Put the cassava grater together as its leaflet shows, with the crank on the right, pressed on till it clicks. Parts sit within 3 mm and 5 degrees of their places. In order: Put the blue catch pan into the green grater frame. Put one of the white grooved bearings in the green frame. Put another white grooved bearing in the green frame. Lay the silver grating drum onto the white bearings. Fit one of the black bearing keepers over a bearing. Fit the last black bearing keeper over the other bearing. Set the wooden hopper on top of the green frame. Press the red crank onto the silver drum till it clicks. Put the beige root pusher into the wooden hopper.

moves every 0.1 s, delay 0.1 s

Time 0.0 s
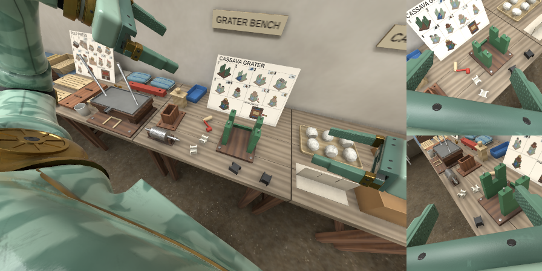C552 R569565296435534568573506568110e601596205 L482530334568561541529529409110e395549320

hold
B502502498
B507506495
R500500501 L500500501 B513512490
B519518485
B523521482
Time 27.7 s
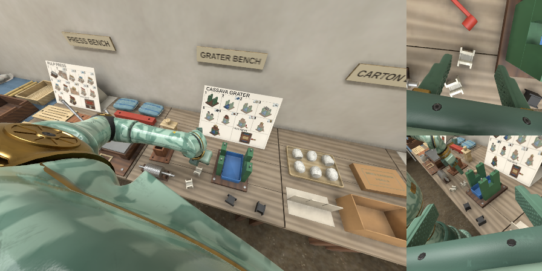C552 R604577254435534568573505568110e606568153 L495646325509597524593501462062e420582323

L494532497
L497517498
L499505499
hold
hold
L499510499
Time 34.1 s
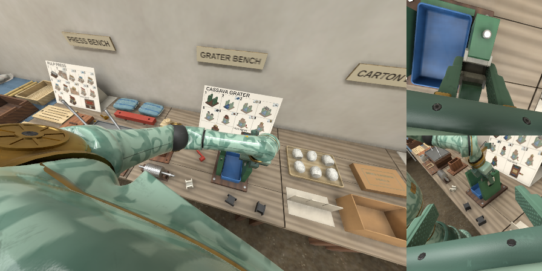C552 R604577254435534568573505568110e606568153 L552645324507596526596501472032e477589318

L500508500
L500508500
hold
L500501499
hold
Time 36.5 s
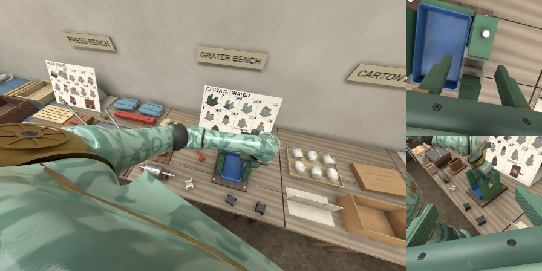C552 R604577254435534568573505568110e606568153 L552642323507596526596501472062e477588319

L491475497500498501500
L477477491500495501500
L464480486499493500500
L455486485499492500500
L451491486500491501500
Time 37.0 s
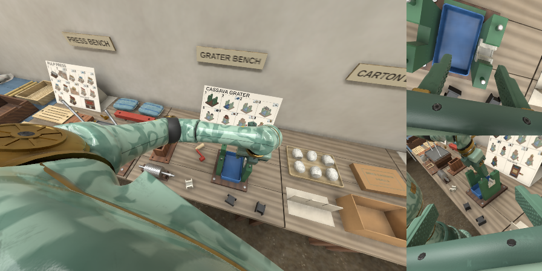C552 R604577254435534568573505568110e606568153 L543629320506596526598500478062e470585324

L450498487500491501500
L449504489499491501500
L449510491499491501500
L449515492499492502500
L452521493500492501500
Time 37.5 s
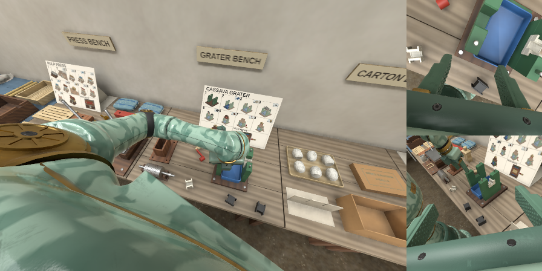C552 R604577254435534568573505568110e606568153 L517628314502596527600499494062e450584329

L454526493500491501500e456509486
L457530493500491501500
L461533492500492501500
L465536492500492500500
L469536492500492500500
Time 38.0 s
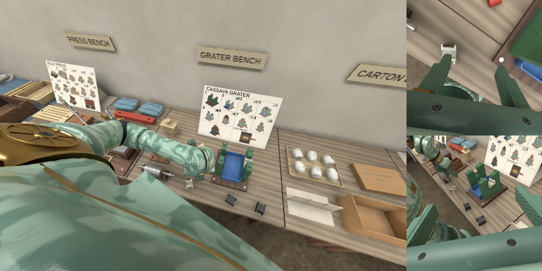C552 R604577254435534568573505568110e606568153 L493643310497596526600500510062e427587322

L477531493500494500500
L485523495500496500500
L492512498
L497503499500499500500
hold
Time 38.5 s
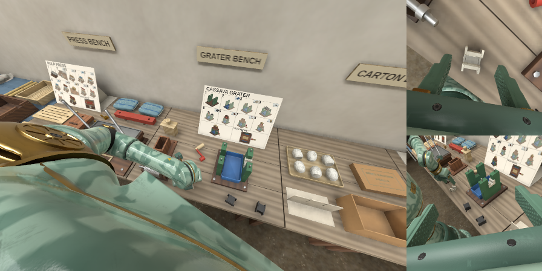C552 R604577254435534568573505568110e606568153 L482657307494596526598500520062e418588316

hold
L501509501
L502520501
L501527500
L500528499
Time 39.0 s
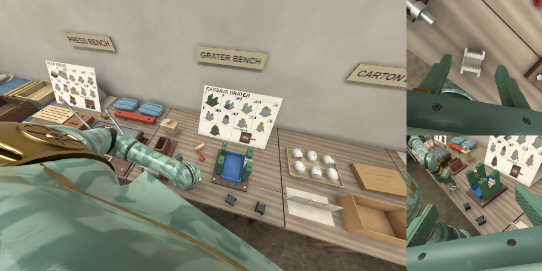C552 R604577254435534568573505568110e606568153 L482661307494596526598501520062e419590315

L500523499
L500517500
L500509500
hold
hold
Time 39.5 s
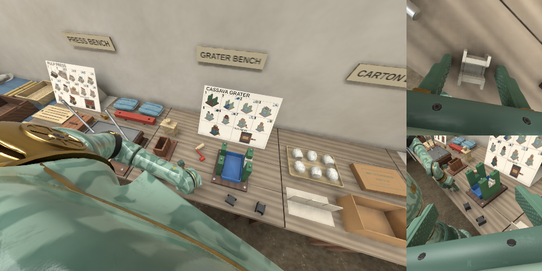C552 R604577254435534568573505568110e606568153 L482672307494596526598501520062e421593313

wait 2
L499500500500499500460
L499500500500499500460
L500500500500500500460
L500499500500500500467
hold
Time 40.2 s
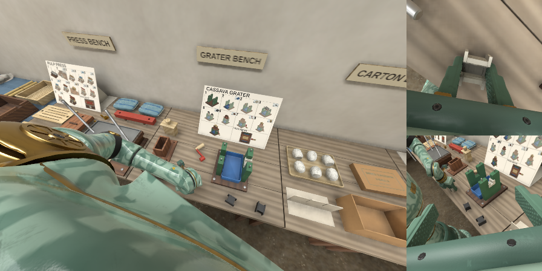C552 R604577254435534568573505568110e606568153 L482673307494596526598500521032e421593313

hold
L501494500500501500500
L502483501500502499500
L505470503500504499500
L511460507500507499500
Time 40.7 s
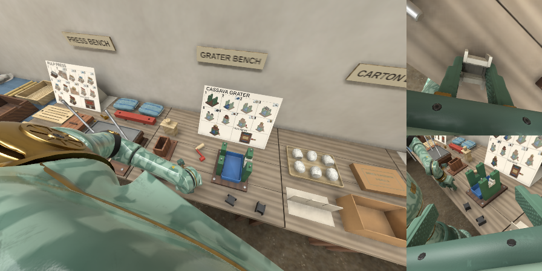C552 R604577254435534568573505568110e606568153 L483669307495596526598500520032e420592314

L516454510500509498500
L518453512500510497500
L521454514500510497500
L524456516500511498500
L528460518500511498500
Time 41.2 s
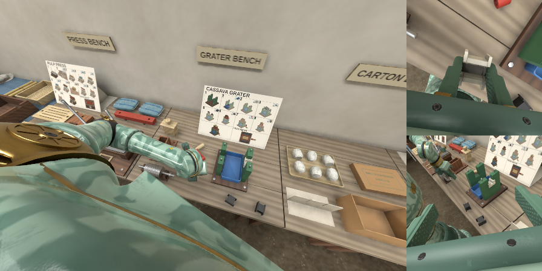C552 R604577254435534568573505568110e606568153 L491645313504597526600495503032e421584321

L533465521500510497500
L537471524500510497500
L539478526500510497500
L539487526500510497500
L539497525500510497500
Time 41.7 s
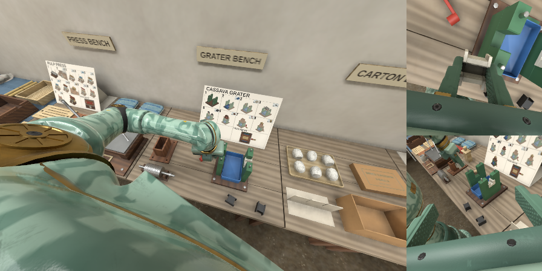C552 R604577254435534568573505568110e606568153 L509628324512596524598491484032e432578330

L530506519500508498500
L515514510
L504514503
R499499499 L500508500501500499500
hold
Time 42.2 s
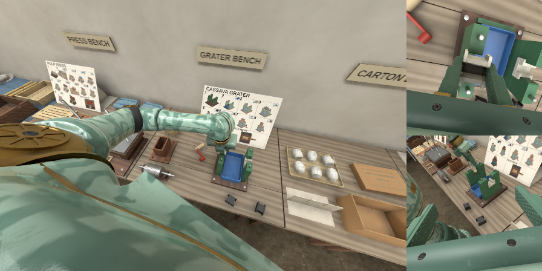C552 R604577254435534568573505568110e606568153 L522632333517596522596489473032e441580330

hold
hold
L499504499499500500500
L499507499
L499508499
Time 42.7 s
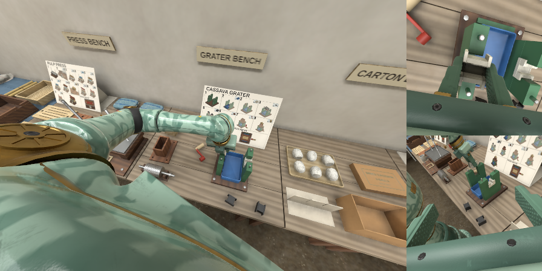C552 R604577254435534568573505568110e606568153 L522633332518596522596489473032e440581330

L500508499
L502505499
L502502499
L501504499500500501500
L501504500500500502500
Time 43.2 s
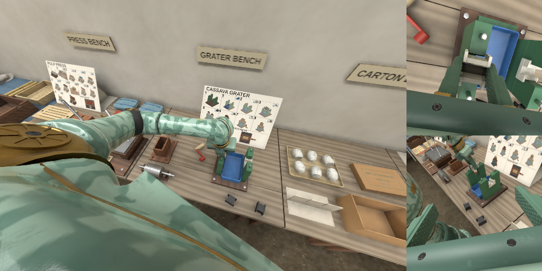C552 R604577254435534568573505568110e606568153 L522636332518596522596488473032e441582329

L500506499501500505500
L500507499502500507500
L500508500502500507500
L500508500501500505500
L500508500
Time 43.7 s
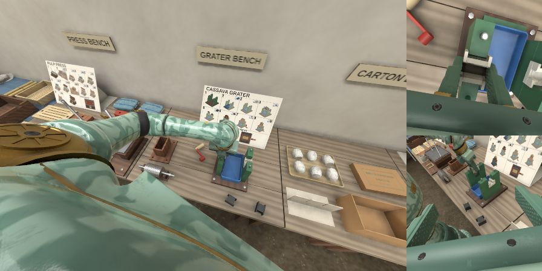C552 R604577254435534568573505568110e606568153 L522640332508597524596498473032e446583329

L500509500
L500510500
L500510500
L500510499
L499509499
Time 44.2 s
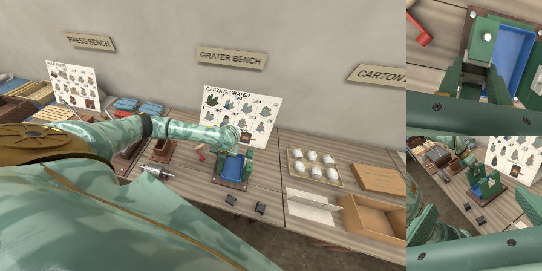C552 R604577254435534568573505568110e606568153 L522645332507597524596500473032e447585327

L500508500501500500500
L500508500
hold
hold
hold
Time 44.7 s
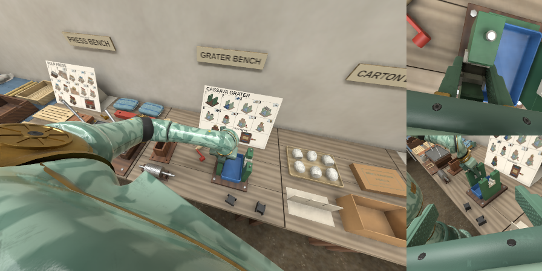C552 R604577254435534568573505568110e606568153 L523649332507596526596501473032e448587326

L500500500500500500500
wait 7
L500500500500500500540
L500500500500500500540
L500500500500500500537
hold
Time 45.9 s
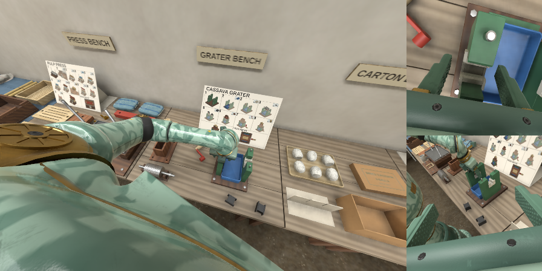C552 R604577254435534568573505568110e606568153 L523649332506597525596501473072e447587326

hold
L499493499
L499484499499500500500
L500477500
L500473500
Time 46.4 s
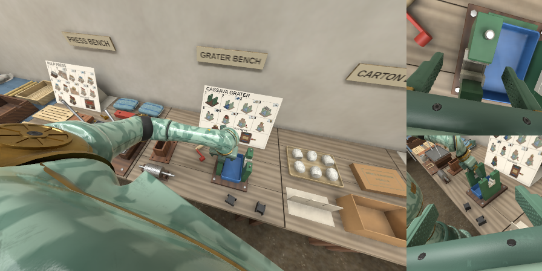C552 R604577254435534568573505568110e606568153 L522646332507597525596500473084e447586327

L498472499500501501500
L495472498501504501500
L486472495501509502500
L475472491501514504500
L466474492502517506500
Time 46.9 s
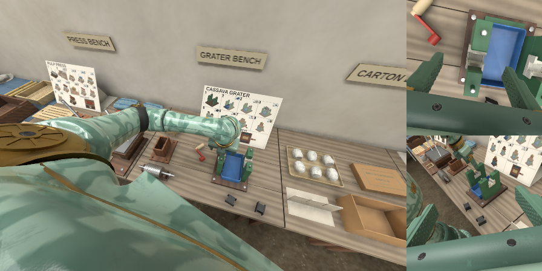C552 R604577254435534568573505568110e606568153 L519631331507597525594502466084e444579331

L461479496502518506500
L458485501501518506500
L457491504501518506500
L456496508502518506500
L455500511502518505500
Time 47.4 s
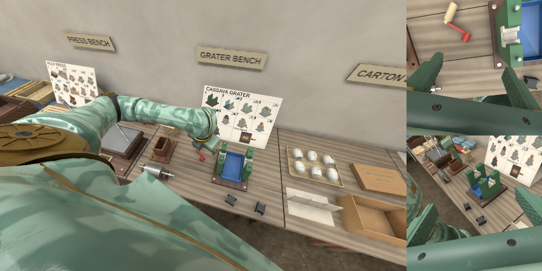C552 R604577254435534568573505568110e606568153 L499621330506596526577512438084e425569332

L456504513502519505500
L457507515502519505500
L458509514502518506500
L458511512502518506500
L459515508502518505500
